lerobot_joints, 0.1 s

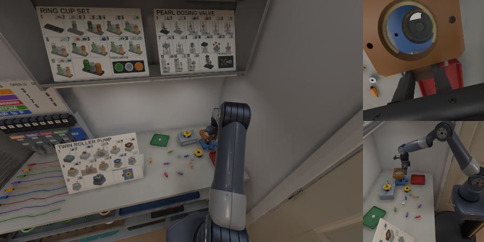R joints 22 54 63 0 63 -28, 578 -214 121, -1 1 -100, 9 -100 -1, 29. Torso joints 586. Base. Camera 26 135 774, 77 -16 -62, -20 -98 0
{"j1.pos": 22.4, "j2.pos": 54.4, "j3.pos": 63.4, "j4.pos": 0.1, "j5.pos": 62.8, "j6.pos": -27.5, "grip.pos": 27, "t1.pos": 585.8, "forward.pos": 0.0, "left.pos": 0.0, "turn_left.pos": 0.0}

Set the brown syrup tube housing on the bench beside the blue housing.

{"j1.pos": 23.3, "j2.pos": 57.8, "j3.pos": 64.6, "j4.pos": 0.2, "j5.pos": 57.7, "j6.pos": -29.0, "grip.pos": 0, "t1.pos": 586.0, "forward.pos": 0.0, "left.pos": -0.1, "turn_left.pos": 0.0}
